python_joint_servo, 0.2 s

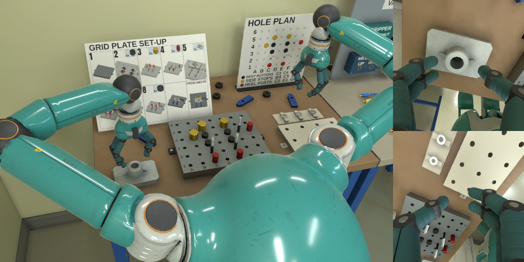R joints 122 117 -68 115 -63 109 16, 354 -420 188, -1 0 -100, -96 -27 0, 27, tips 0 -23 146, 12 22 146, -12 22 147. L joints 132 73 -88 121 -70 84 -17, 423 154 81, 0 1 -100, -2 -100 -1, 57, tips 0 37 146, 12 -37 146, -12 -37 146. Torso joints 380. Base. Camera -269 360 787, 65 -39 -65, -49 -87 3
right.servo_j([2.136, 2.034, -1.186, 2.005, -1.101, 1.902, 0.282])
right.gripper.move(0.027)
right.move_thumb(0.000, -0.023, 0.146)
right.move_index(0.012, 0.022, 0.146)
right.move_middle(-0.012, 0.022, 0.147)
left.servo_j([2.303, 1.272, -1.534, 2.113, -1.223, 1.466, -0.294])
left.gripper.move(0.057)
left.move_thumb(0.000, 0.037, 0.146)
left.move_index(0.012, -0.037, 0.146)
left.move_middle(-0.012, -0.037, 0.146)
torso.move(0.380)
base.move(0.000, 0.000, 0.000)

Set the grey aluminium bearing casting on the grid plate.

right.servo_j([2.109, 2.120, -1.192, 1.968, -1.127, 1.916, 0.151])
right.gripper.move(0.028)
right.move_thumb(0.000, -0.022, 0.146)
left.servo_j([2.296, 1.274, -1.535, 2.117, -1.231, 1.460, -0.293])
left.gripper.move(0.058)
left.move_thumb(0.000, 0.038, 0.146)
